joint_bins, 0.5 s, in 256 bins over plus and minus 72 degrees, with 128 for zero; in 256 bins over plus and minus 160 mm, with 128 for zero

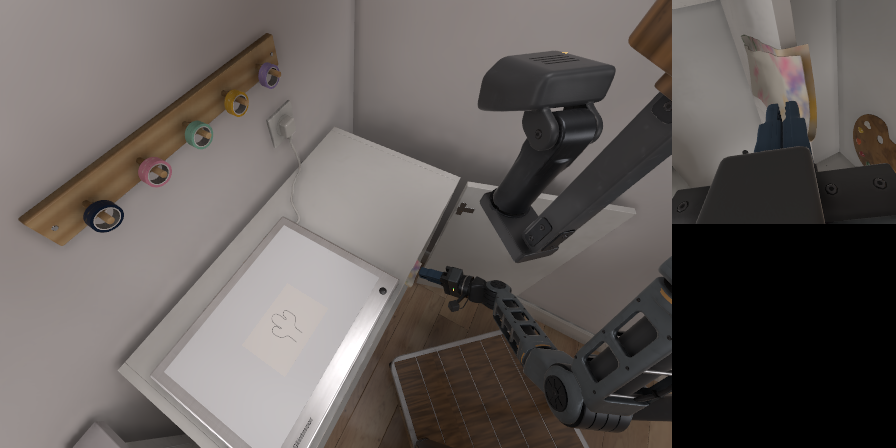R joints 24 -27 -6 81 83 -55 -28, 568 138 474, 64 66 -39, -28 -26 -92, 5. Torso joints 300. Camera 242 479 1446, 51 -9 -85, -22 -97 -4

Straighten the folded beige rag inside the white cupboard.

134 141 130 92 156 105 94 115 128
